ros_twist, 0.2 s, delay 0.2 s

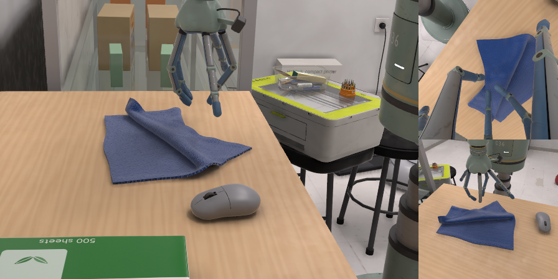R 535 3 86, 0 0 -100, 98 -19 0, 32, tips 0 -23 191, 138 -45 165, 13 18 191, -13 18 192, -138 -45 165. Camera 664 1132 470, -12 -92 -38, -99 12 4

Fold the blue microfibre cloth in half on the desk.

twist: {linear: {x: -0.095, y: 0.082, z: -0.076}, angular: {x: 0.03, y: -0.01, z: -0.66}}
gripper: {position: 0.032}
thumb: {thumb_x: 0.000, thumb_y: 0.000, thumb_z: 0.000}
index: {index_x: 0.000, index_y: 0.000, index_z: 0.000}
middle: {middle_x: 0.000, middle_y: 0.000, middle_z: 0.000}
ring: {ring_x: 0.000, ring_y: 0.000, ring_z: 0.000}
little: {little_x: 0.000, little_y: 0.000, little_z: 0.000}
